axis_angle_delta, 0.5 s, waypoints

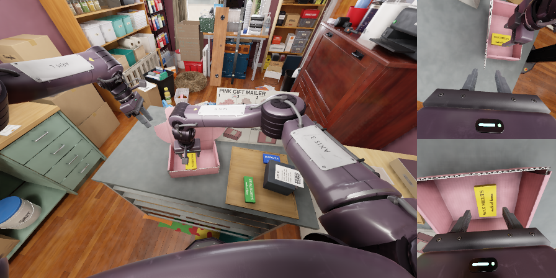R 535 23 72, 18 -1 -98, 3 100 -1, 72. L 634 184 229, -10 -37 -93, -100 2 10, 40. Base. Head -9 49. Camera 136 -10 646, 65 -10 -76, -15 -99 0

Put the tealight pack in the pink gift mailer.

right position: -2.5 -9.7 5.0; rotation: -0.09 0.33 0.94 0.7
left position: 0.0 0.0 0.1; rotation: 0.99 0.14 0.08 0.2
base: 0.0 -0.1 0.0
